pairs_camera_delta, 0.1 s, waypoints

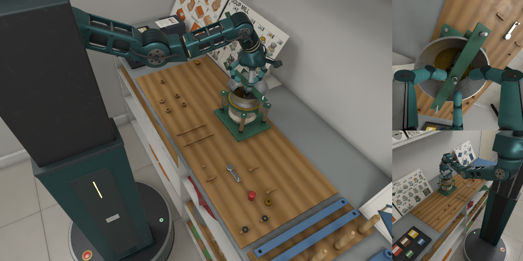R 183 -165 1021, -5 72 69, -89 29 -36, 47, tips 0 -31 136, 28 16 136, -28 16 136. Base. Camera 864, 0 -65 -76

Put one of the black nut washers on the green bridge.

position x=+0 y=-21 z=-25 rotation rx=+0.4 ry=+0.4 rz=-0.6 grip=-1 thumb thumb_x=+0 thumb_y=+0 thumb_z=+0 index index_x=+0 index_y=+0 index_z=+0 middle middle_x=+0 middle_y=+0 middle_z=+0 | base forward=+0 left=+0 turn_left=+0.0
